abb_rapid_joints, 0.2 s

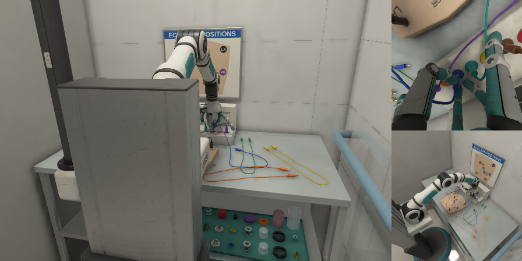R joints 1 59 63 -1 57 0, 748 -14 79, 0 -2 -100, 100 0 1, 15, tips 0 -10 131, 94 -31 144, 13 17 141, -6 12 132, -110 -36 130. Torso joints 753. Base. Camera -580 -251 570, 91 23 -35, 23 -97 -3
MoveAbsJ [0.9,59.2,63.5,-1.1,56.9,0.0], vmax, fine, tool0;
g_MoveTo 14.6;
Set_thumb [0.0,-10.5,130.5];
Set_index [93.6,-30.9,143.9];
Set_middle [12.6,17.5,141.5];
Set_ring [-5.9,12.5,132.0];
Set_little [-110.3,-36.1,130.1];
Set_torso [753.1];
Set_base [0.0,0.0,0.0];

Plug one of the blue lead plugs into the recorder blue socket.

MoveAbsJ [0.8,59.8,63.0,-1.2,56.8,0.1], vmax, fine, tool0;
g_MoveTo 0.0;
Set_thumb [0.0,-2.7,124.1];
Set_index [98.8,-31.8,140.3];
Set_middle [12.8,17.6,141.3];
Set_ring [-1.8,1.3,123.5];
Set_little [-111.9,-36.7,128.5];
Set_base [0.0,-0.1,0.0];
